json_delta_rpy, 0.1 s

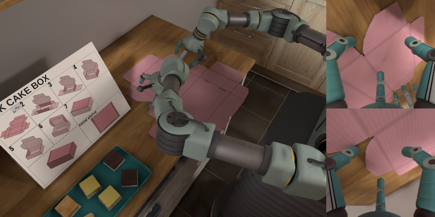R 688 -146 896, 34 22 -91, 77 49 40, 90, tips 0 -54 147, 46 26 147, -46 27 147. L 675 85 897, 51 -11 -85, 86 11 50, 101, tips 0 58 147, 50 -30 147, -51 -29 147. Base. Camera 212 633 1686, 37 -50 -78, -80 -61 1

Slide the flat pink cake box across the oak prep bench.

{"right": {"position": {"x": -0.8, "y": -0.1, "z": 0.4}, "grip": 0.68}, "left": {"position": {"x": -0.8, "y": -0.1, "z": 0.4}, "rotation": {"roll": 0.0, "pitch": -0.2, "yaw": 0.0}, "grip": 0.73}, "base": {"forward": -12.8, "left": 0.0, "turn_left": 0.0}}
